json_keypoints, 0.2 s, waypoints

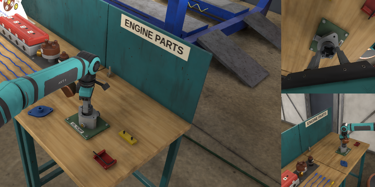R 509 384 110, 0 0 -100, -43 -90 1, 50. Camera 267 -564 930, 37 71 -60, 91 -39 11
{"arm": {"points": [509.6, 384.4, 229.9, 524.2, 415.3, 109.8, 494.4, 352.4, 110.1]}}

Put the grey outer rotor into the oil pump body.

{"arm": {"points": [509.5, 384.9, 229.0, 522.0, 411.3, 108.9, 496.4, 357.4, 109.2]}}
